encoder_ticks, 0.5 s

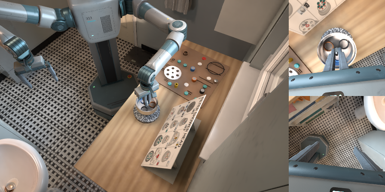R joints -15 125 19 122 -60 73 -142, 447 -405 250, 0 0 -100, 0 -100 0, 128. L joints 96 23 -97 80 -84 86 -111, 693 112 111, 1 0 -100, 22 -98 0, 11. Torso joints 681. Base. Camera 1245 -96 1088, -52 18 -84, 35 94 -1
1873,3471,2264,3437,1360,2879,435,128,3137,2311,942,2963,1088,3022,788,11,681,0,0,2048

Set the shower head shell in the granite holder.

1873,3471,2264,3437,1360,2879,435,128,3117,2309,937,2958,1079,3007,785,0,681,0,0,2048
